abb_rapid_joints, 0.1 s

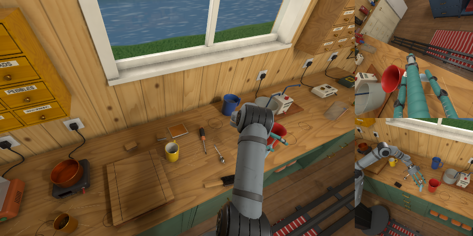R joints -53 35 60 82 -94 63 116, 701 53 156, 44 -69 -58, -84 -53 0, 70. Torso joints 862. Base. Camera 7 214 838, 58 39 -71, 56 -83 0
MoveAbsJ [-52.9,35.4,60.4,82.1,-93.8,63.2,116.4], vmax, fine, tool0;
g_MoveTo 70.1;
Set_torso [862.0];
Set_base [0.0,0.0,0.0];

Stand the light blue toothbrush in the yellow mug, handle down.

MoveAbsJ [-52.5,34.8,61.1,81.0,-93.4,63.5,115.9], vmax, fine, tool0;
g_MoveTo 30.0;
Set_base [0.1,-0.1,0.0];
